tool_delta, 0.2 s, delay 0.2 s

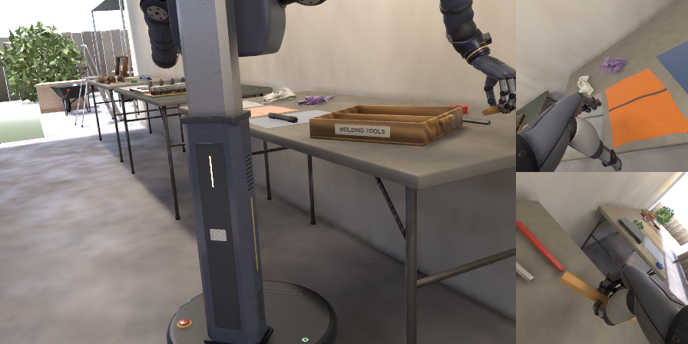R 605 204 1261, 0 100 0, 65 0 -76, 16, tips 15 32 123, 21 63 125, 4 64 125, -13 64 121, -27 62 109. L -187 63 2141, 0 100 0, -77 0 -64, 96, tips 15 12 123, 21 -106 124, 4 -106 125, -13 -107 122, -28 -104 102. Base. Camera 1086, -2 25 97, 100 8 0

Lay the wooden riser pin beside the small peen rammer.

R548463474500500492485t500511497i500493498m500497499r501500500l500499500 L500500500 B500500500
